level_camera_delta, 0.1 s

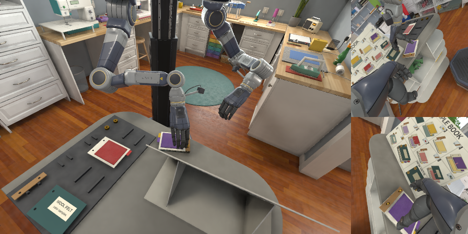R 64 529 448, 0 100 3, 21 3 -98, 96, tips 15 -13 123, 21 105 124, 3 106 125, -12 107 121, -28 104 102. L 282 493 571, 0 100 0, 83 0 56, 41, tips 15 -19 124, 21 -75 125, 4 -74 125, -12 -75 121, -28 -76 109. Base. Camera 597, 5 69 73, 100 -7 0

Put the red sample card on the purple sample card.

R480499500500482500500t500499499m500500500r500501500l500500500 L500500500500500500499t500500500i500500500m500500500l500500501 B500500500
